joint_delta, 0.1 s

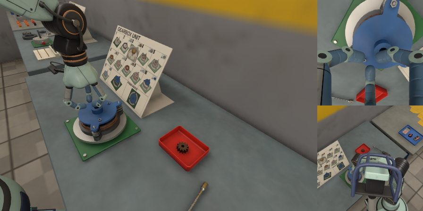R joints -32 -4 123 -7 53 9, 282 180 130, 0 1 -100, 89 45 0, 20, tips 0 -18 132, 16 9 132, -16 9 133. Torso joints 198. Base. Camera 350 -281 465, 28 73 -62, 94 -33 3

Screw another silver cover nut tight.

R531505497502501208501t500500500i500500500m500500500
